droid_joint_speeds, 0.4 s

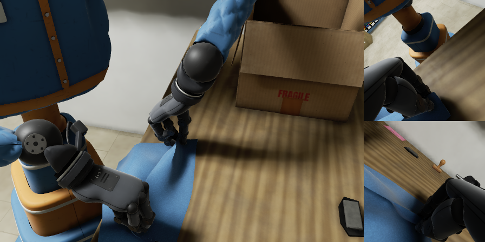R joints 59 18 -88 88 -158 41 -130, 514 60 27, 18 16 -97, 72 65 24, 0, tips 16 36 124, 24 51 125, 6 50 124, -14 42 56. L joints 92 47 -124 107 -74 54 90, 360 232 26, 18 16 -97, 72 65 24, 0, tips 17 -36 125, 24 -53 126, 6 -51 126, -14 -43 56. Torso joints 459. Camera 878 -73 560, -67 41 -63, 52 85 0

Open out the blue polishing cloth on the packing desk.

[0.06, -0.34, 0.01, -0.46, 0.09, 0.01, 0.00, 1.00, 0.000, 0.000, 0.000, 0.000, 0.000, 0.000, 0.000, 0.000, 0.000, 0.000, 0.000, 0.000, -0.08, 0.04, 0.12, -0.47, 0.29, 0.29, -0.64, 1.00, 0.000, 0.000, 0.000, 0.000, 0.000, 0.000, 0.000, 0.000, 0.000, 0.000, 0.000, 0.000, 0.000]
